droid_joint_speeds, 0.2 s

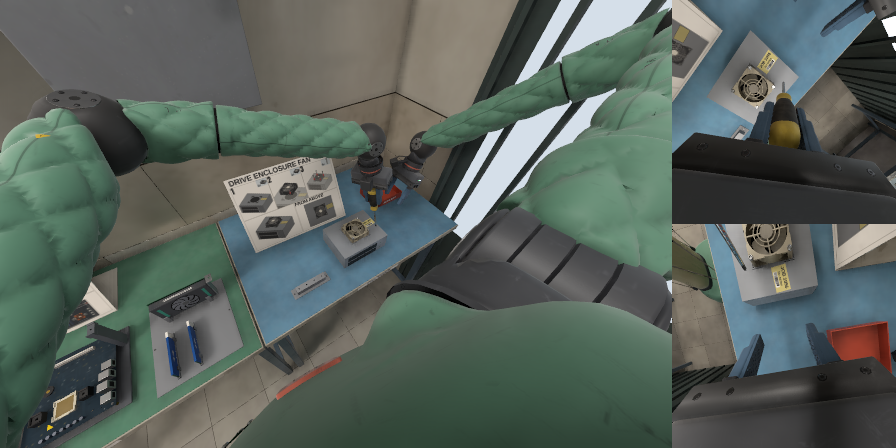R joints -4 108 -36 113 125 -42 -93, 485 -630 173, 3 38 -92, 100 -7 1, 60. L joints 95 -18 -104 89 98 -63 38, 461 -479 267, -10 -17 -98, -91 -38 15, 29. Torso joints 883. Base. Head -38 50. Camera 122 -61 777, 50 -39 -77, -62 -79 0

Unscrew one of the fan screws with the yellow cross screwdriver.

[0.00, -0.10, -0.01, -0.06, 0.06, -0.01, -0.03, 0.46, 0.14, -0.17, -0.08, -0.12, 0.05, -0.29, -0.26, 1.00, 0.013, 0.000, 0.000, 0.00, 0.00, 0.00]
